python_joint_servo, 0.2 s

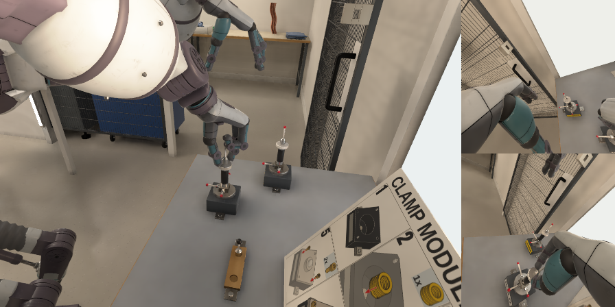R joints -2 138 36 121 82 -37 60, 713 -157 153, 0 0 -100, 95 31 0, 7, tips 21 39 153, 25 77 155, 9 55 87. L joints 120 21 -48 100 52 -115 56, 774 14 335, 0 0 -100, -100 0 0, 119, tips 21 14 152, 30 -130 154, 6 -130 154. Torso joints 285. Base. Camera 582 -694 496, 22 83 -52, 97 -24 3
right.servo_j([-0.036, 2.407, 0.625, 2.105, 1.424, -0.638, 1.048])
right.gripper.move(0.007)
right.move_thumb(0.021, 0.039, 0.153)
right.move_index(0.025, 0.077, 0.155)
right.move_middle(0.009, 0.055, 0.087)
left.servo_j([2.101, 0.366, -0.842, 1.753, 0.900, -2.004, 0.972])
left.gripper.move(0.119)
left.move_thumb(0.021, 0.014, 0.152)
left.move_index(0.030, -0.130, 0.154)
left.move_middle(0.006, -0.130, 0.154)
torso.move(0.285)
base.move(0.000, 0.000, 0.000)

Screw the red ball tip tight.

right.gripper.move(0.000)
right.move_thumb(0.008, 0.045, 0.153)
right.move_index(0.038, 0.071, 0.155)
